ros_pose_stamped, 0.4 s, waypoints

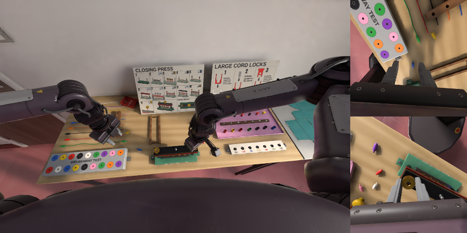R 326 -101 128, 0 0 -100, -60 80 0, 27. L 366 274 157, 0 -1 -100, 90 -43 0, 42. Base. Head -2 56. Camera 126 0 692, 55 -2 -83, -3 -100 0
right_pose: {position: {x: 0.3258, y: -0.1009, z: 0.1280}, orientation: {x: -0.318, y: 0.948, z: 0.001, w: 0.002}}
right_gripper: {position: 0.0273}
left_pose: {position: {x: 0.3659, y: 0.2736, z: 0.1570}, orientation: {x: 0.845, y: 0.535, z: -0.002, w: 0.002}}
left_gripper: {position: 0.0423}
base: {forward: 0.0000, left: 0.0000, turn_left: 0.000}
head: {pan: -0.028, tilt: 0.981}

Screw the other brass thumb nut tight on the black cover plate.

right_pose: {position: {x: 0.3260, y: -0.1021, z: 0.1265}, orientation: {x: -0.179, y: 0.984, z: 0.001, w: 0.001}}
right_gripper: {position: 0.0423}
left_pose: {position: {x: 0.3658, y: 0.2729, z: 0.1570}, orientation: {x: 0.845, y: 0.535, z: 0.002, w: -0.002}}
base: {forward: -0.0005, left: 0.0006, turn_left: 0.001}
head: {pan: -0.030, tilt: 0.981}
